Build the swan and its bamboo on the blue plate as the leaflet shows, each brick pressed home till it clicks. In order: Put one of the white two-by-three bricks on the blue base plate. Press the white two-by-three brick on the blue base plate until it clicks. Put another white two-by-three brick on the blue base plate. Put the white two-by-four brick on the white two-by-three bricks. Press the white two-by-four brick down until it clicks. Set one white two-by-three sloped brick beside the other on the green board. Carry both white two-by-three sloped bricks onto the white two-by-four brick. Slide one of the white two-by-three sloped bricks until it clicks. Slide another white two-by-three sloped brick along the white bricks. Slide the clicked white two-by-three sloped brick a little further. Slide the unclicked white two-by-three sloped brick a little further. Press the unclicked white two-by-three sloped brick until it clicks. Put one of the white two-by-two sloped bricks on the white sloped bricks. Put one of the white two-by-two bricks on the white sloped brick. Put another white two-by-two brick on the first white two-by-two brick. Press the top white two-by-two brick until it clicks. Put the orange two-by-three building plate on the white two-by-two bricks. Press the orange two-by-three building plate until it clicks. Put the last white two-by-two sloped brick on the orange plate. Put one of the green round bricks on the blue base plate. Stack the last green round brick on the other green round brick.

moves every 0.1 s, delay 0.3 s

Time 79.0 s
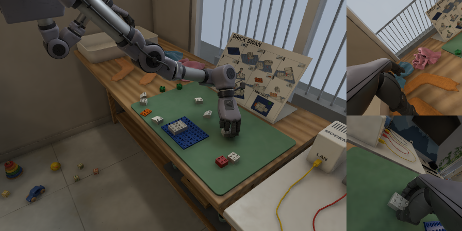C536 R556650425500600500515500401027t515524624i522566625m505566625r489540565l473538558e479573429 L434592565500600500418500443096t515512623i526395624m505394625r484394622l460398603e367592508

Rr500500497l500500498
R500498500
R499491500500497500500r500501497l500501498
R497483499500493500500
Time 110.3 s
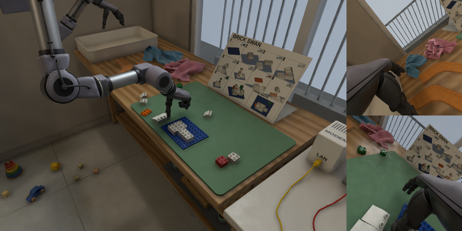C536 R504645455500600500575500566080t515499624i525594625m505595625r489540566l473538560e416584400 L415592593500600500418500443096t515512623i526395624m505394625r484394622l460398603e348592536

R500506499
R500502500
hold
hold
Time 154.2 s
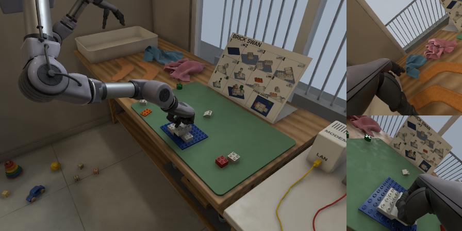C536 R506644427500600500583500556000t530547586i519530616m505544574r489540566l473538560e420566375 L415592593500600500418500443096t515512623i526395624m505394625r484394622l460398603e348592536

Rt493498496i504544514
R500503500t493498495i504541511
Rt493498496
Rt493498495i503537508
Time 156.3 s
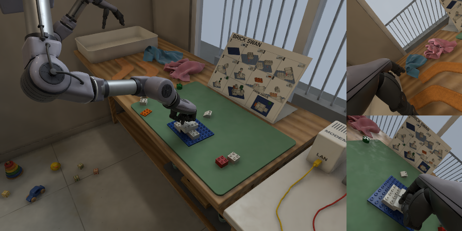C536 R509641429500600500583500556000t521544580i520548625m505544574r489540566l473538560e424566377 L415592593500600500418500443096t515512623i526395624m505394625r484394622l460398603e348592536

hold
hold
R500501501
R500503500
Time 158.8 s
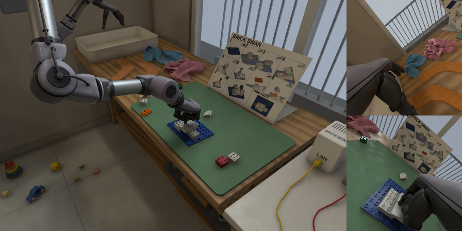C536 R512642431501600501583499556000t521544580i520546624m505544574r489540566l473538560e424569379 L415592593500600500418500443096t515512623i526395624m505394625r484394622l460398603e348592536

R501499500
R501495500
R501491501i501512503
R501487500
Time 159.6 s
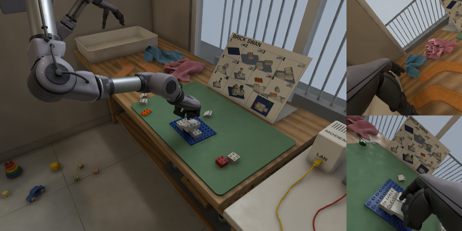C536 R512637431502600501583498556000t521544580i522562628m505544574r489540566l473538560e425565375 L415592593500600500418500443096t515512623i526395624m505394625r484394622l460398603e348592536

R500500500i499493498
hold
hold
Rt500501508i501508503m500500504
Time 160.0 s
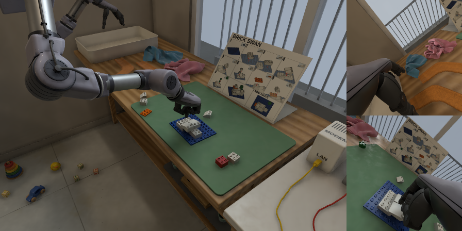C536 R512635431501600501583498556000t521544580i521549625m505544574r489540566l473538560e426563374 L415592593500600500418500443096t515512623i526395624m505394625r484394622l460398603e348592536

Rt498492529i502527505m500504522
Rt496468542i504543503m500525542
Rt495449535i505549498m500549544
Rt497454516m500557528
Rt498471501i502520495m500537509
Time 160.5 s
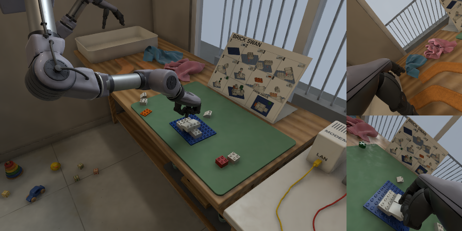C536 R512635431501600501583498556000t520542598i522563629m505544588r489540566l473538560e426563374 L415592593500600500418500443096t515512623i526395624m505394625r484394622l460398603e348592536

Rt499488498m500520501
hold
Rm500504500
Rt500499500
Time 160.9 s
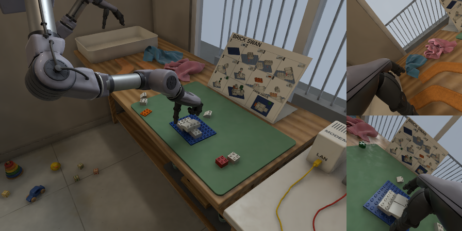C536 R512635431501600501583498556095t515491624i526602626m505601625r489540566l473538560e426563374 L415592593500600500418500443096t515512623i526395624m505394625r484394622l460398603e348592536

R500500501t500501501i500501500m500499500
R503500503t500505501i500498500m500495500
R507500506t500508502i499494500m500492500
R512500509500501501500t500510501i499491500m500489500
R515500512t500511500i499491499m500489500
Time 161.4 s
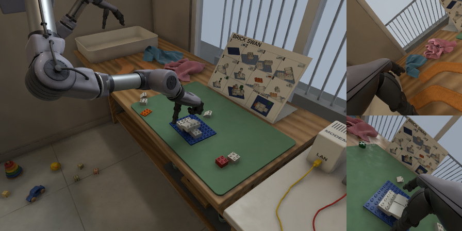C536 R512635431501600501583498556096t515488623i525601626m505606625r489540566l473538560e426563374 L415592593500600500418500443096t515512623i526395624m505394625r484394622l460398603e348592536

R516500513499502500500t500511500i499491500m500489500
R515500512499502500500t500509500i499491500m500489500
R514501510t500505500i500496500m500495500
R512502508500501500500t500504500i500497500m500495500
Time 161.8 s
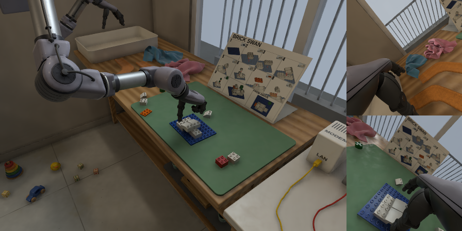C536 R518635435500600501583499555075t515501625i524590626m505593625r489540566l473538560e429570382 L415592593500600500418500443096t515512623i526395624m505394625r484394622l460398603e348592536

R510505507t500503500i500497500m500496500
R507509506t500503500
R505510503t500503500i500499500
R503509502t500513499i500494499m500494499r500500498l500500498
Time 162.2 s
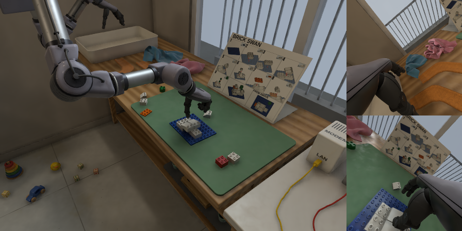C536 R523636439500600500585500553061t515508625i524584626m505584625r489540566l473538560e432575390 L415592593500600500418500443096t515512623i526395624m505394625r484394622l460398603e348592536

R501505501t500501500i500500499m500500499r500499500l500500499
Ri500501500m500501500
Rr500500501l500500501
R500500500
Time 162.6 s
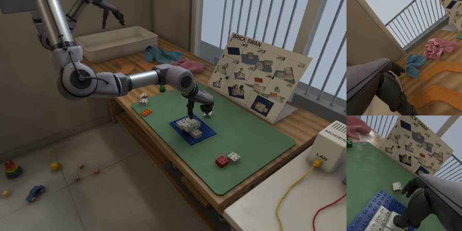C536 R525640441500600500585500553048t515516624i523579625m505579625r489540565l473538559e432577394 L415592593500600500418500443096t515512623i526395624m505394625r484394622l460398603e348592536

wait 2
R500501500
R500502500
R500502500
R500503500
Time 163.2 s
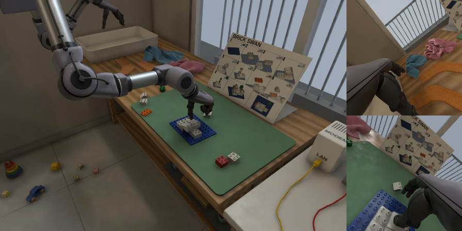C536 R525640441500600500585500553055t515512625i524582626m505582625r489540566l473538559e432577394 L415592593500600500418500443096t515512623i526395624m505394625r484394622l460398603e348592536

R500503500
R500503500
R500503499
R499504499
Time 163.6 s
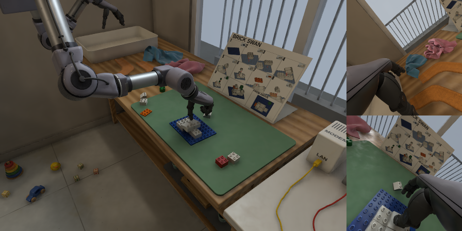C536 R525641441500600500585500553055t515512625i524582626m505582625r489540566l473538559e432578395 L415592593500600500418500443096t515512623i526395624m505394625r484394622l460398603e348592536

R499505499t499501500
R498506499
R498507499t499502500
R499507498500500500500
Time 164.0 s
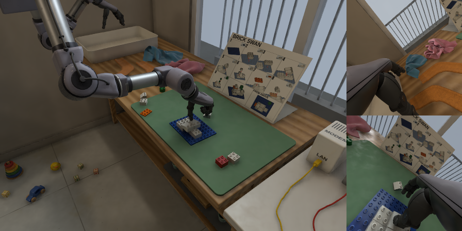C536 R525641441500600500585500553056t516511625i524582626m505582625r489540566l473538559e432578395 L415592593500600500418500443096t515512623i526395624m505394625r484394622l460398603e348592536

R499507498t499502500
R498508498
R497509498t498504500
R497510498
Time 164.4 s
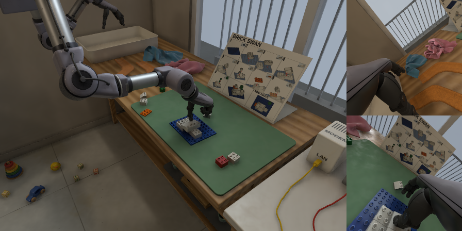C536 R525642441500600500585501553057t516510624i524582626m505582625r489540566l473538559e432578396 L415592593500600500418500443096t515512623i526395624m505394625r484394622l460398603e348592536

R497512497
R497513497t498505500
R496514497t497506500
R495515497t497507500
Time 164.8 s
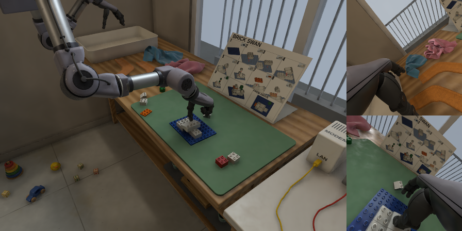C536 R526642441499600499585501553058t516509624i524582626m505582625r489540566l473538559e433578396 L415592593500600500418500443096t515512623i526395624m505394625r484394622l460398603e348592536

R498501500500500500500t497508501
Rt497509501
hold
Rt500501500
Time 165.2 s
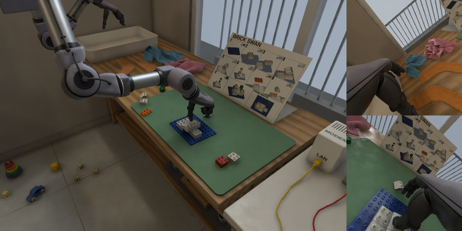C536 R526642441498600498585503552057t516510624i524582626m505582625r489540566l473538559e433579397 L415592593500600500418500443096t515512623i526395624m505394625r484394622l460398603e348592536

hold
hold
R500497499t500501500
R499492499
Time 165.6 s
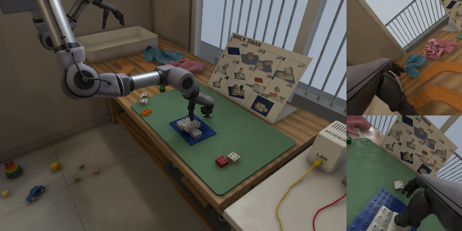C536 R525642441498600498585503552054t514513625i524582626m505582625r489540566l473538559e433579397 L415592593500600500418500443096t515512623i526395624m505394625r484394622l460398603e348592536

R500490500t501499500
R500491500t501498500
R500494501
R500498500
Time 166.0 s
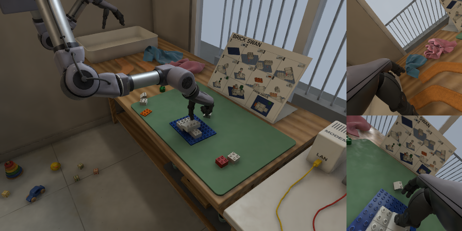C536 R525640441499600499585502553053t514514625i524582626m505582625r489540566l473538559e433578395 L415592593500600500418500443096t515512623i526395624m505394625r484394622l460398603e348592536

hold
hold
R502500502500497500500
R504500505500494500500
R507499508501491500500
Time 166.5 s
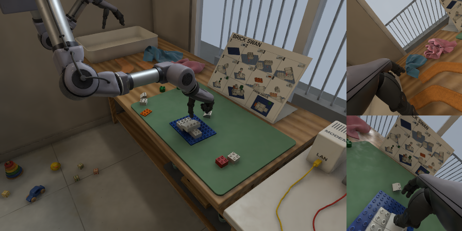C536 R525638441499600499585502553055t515512625i524582626m505582625r489540566l473538559e433577394 L415592593500600500418500443096t515512623i526395624m505394625r484394622l460398603e348592536

R508500510501488500500
R509500511500486499500
R510500513500484499500
R510500514501484500500
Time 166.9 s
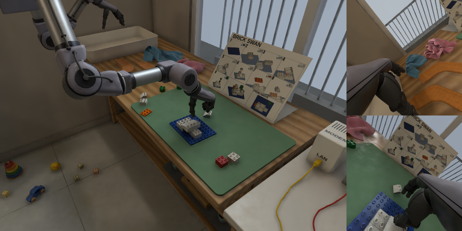C536 R527638444499600499579501561055t515512625i524582626m505582625r489540566l473538559e437577396 L415592593500600500418500443096t515512623i526395624m505394625r484394622l460398603e348592536

R511501514501484500500
R511503514500484500500
R510505514500484500500
R510507513500485500500
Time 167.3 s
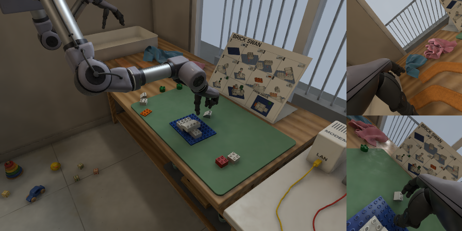C536 R532638449500600500563500578055t515512625i524582626m505582625r489540566l473538559e444577402 L415592593500600500418500443096t515512623i526395624m505394625r484394622l460398603e348592536

R510508510500487500500
R507507508500490500500
R505505506500493500500
R502503503500496500500
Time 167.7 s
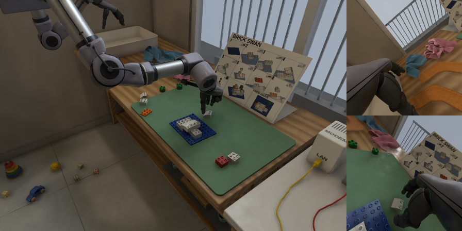C536 R536641455500600500543500590055t515512625i524582626m505582625r489540566l473538559e453576412 L415592593500600500418500443096t515512623i526395624m505394625r484394622l460398603e348592536

hold
hold
hold
hold
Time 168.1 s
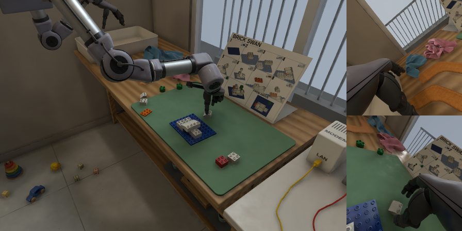C536 R538643457500600500535500594055t515512625i524582626m505582625r489540566l473538559e456575416 L415592593500600500418500443096t515512623i526395624m505394625r484394622l460398603e348592536

R500502500
R500506500
R500509501
R500511501
R500511500
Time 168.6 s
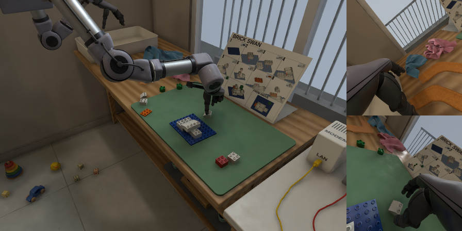C536 R538643457500600500535500594055t515512625i524582626m505582625r489540566l473538559e456575416 L415592593500600500418500443096t515512623i526395624m505394625r484394622l460398603e348592536

R500511500
R500510500
R500507500
R500504500
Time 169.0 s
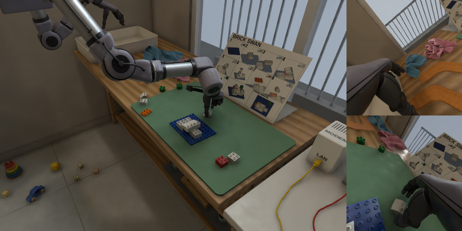C536 R538648457500600500535500594055t515512625i524582626m505582625r489540566l473538559e457576419 L415592593500600500418500443096t515512623i526395624m505394625r484394622l460398603e348592536

hold
hold
hold
Rt500503500i500497500m500496500
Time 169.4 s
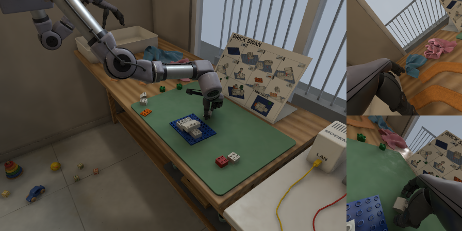C536 R538651457500600500535500594055t515512625i524582626m505582625r489540566l473538559e457576420 L415592593500600500418500443096t515512623i526395624m505394625r484394622l460398603e348592536

Rt500505500i500495500m500495500
Rm500495500
Rt500505500i500495500m500495500
Rt500504500i499494500m500495500
Rt500504500m500495500
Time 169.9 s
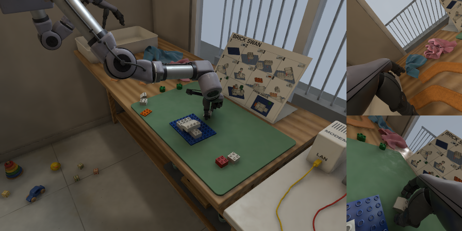C536 R538651457500600500535500594047t515516625i523578626m505577625r489540566l473538559e457576420 L415592593500600500418500443096t515512623i526395624m505394625r484394622l460398603e348592536

Rt500504500i499494500m500495500
Rt500504500i499494500m500495500
Rt500505500i499494500m500495500
Rt500505500i499494500m500495500
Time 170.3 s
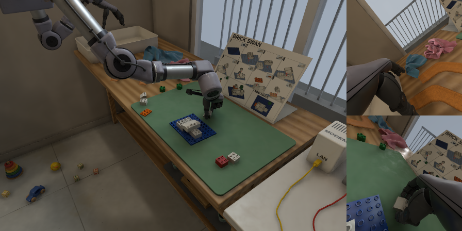C536 R538651457500600500535500594036t515520625i523572626m505571625r489540566l473538559e457576420 L415592593500600500418500443096t515512623i526395624m505394625r484394622l460398603e348592536

Rt500501500i499494500m500495500
Rt500507499i500496499m500497499
Rt501518495i499492497m500493497r500500497l500500498
Rt503530490i499488495m500490495
Rt503530489i499486495m500488494r500500497l500500497
